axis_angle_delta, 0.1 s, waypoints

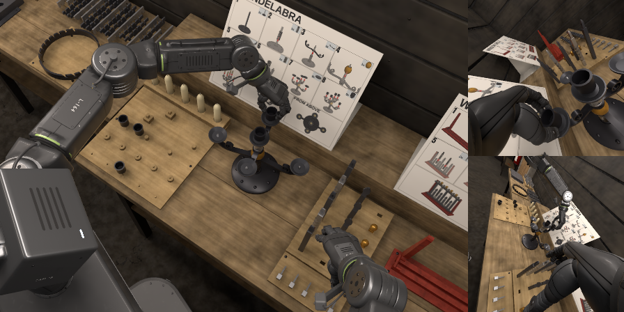R 472 -226 324, 0 0 -100, 44 90 0, 81, tips 13 -10 103, 18 89 104, 3 89 105, -11 90 102, -24 88 86. L 659 167 202, -1 2 -100, -51 86 2, 27, tips 13 -19 105, 21 -60 105, 5 -59 105, -9 -36 47, -18 -35 43. Base. Camera 188 -290 1190, 28 37 -89, 80 -59 1

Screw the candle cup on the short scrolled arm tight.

right position: 0.0 0.0 0.0
left position: -0.3 -0.1 0.0; rotation: -0.03 -0.01 1.00 19.8; gripper: 3.0; thumb: 0.0 0.2 0.0; index: 0.0 -0.1 0.0; middle: 0.0 -0.1 0.0; ring: 0.0 0.0 0.0; little: 0.1 0.1 0.1
base: 0.0 0.0 0.0
